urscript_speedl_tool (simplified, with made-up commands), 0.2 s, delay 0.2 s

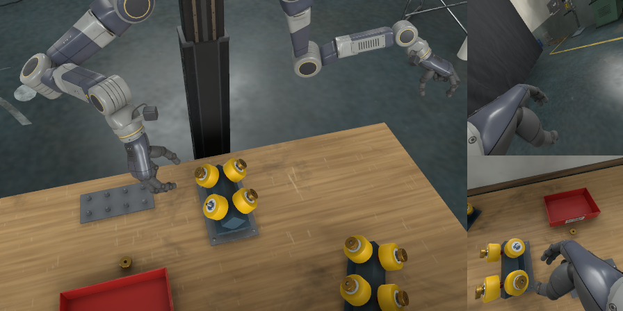R -151 710 550, 60 76 26, -23 47 -85, 44, tips 15 17 124, 24 76 126, 6 76 125, -10 40 66, -21 39 59. L 665 789 946, 20 97 -14, -94 23 26, 62, tips 15 -8 124, 24 -85 125, 6 -85 125, -10 -40 67, -21 -39 59. Base. Camera 870, 0 76 65, 100 0 0

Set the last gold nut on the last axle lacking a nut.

right: speedl(in_tool([-0.022, 0.053, -0.043, 0.00, -0.27, -0.60]), a=5)
right: rq_move(144)
right: set_thumb([0.000, 0.000, 0.000])
right: set_index([0.000, 0.000, 0.000])
right: set_middle([0.000, 0.000, 0.000])
right: set_ring([0.000, 0.000, 0.000])
right: set_little([0.000, 0.000, 0.000])
left: speedl(in_tool([0.000, 0.000, 0.000, 0.00, 0.00, 0.00]), a=5)
left: rq_move(90)
left: set_thumb([0.000, 0.000, 0.000])
left: set_index([0.000, 0.000, 0.000])
left: set_middle([0.000, 0.000, 0.000])
left: set_ring([0.000, 0.000, 0.000])
left: set_little([0.000, 0.000, 0.000])
set_base([0.000, 0.000, 0.00])
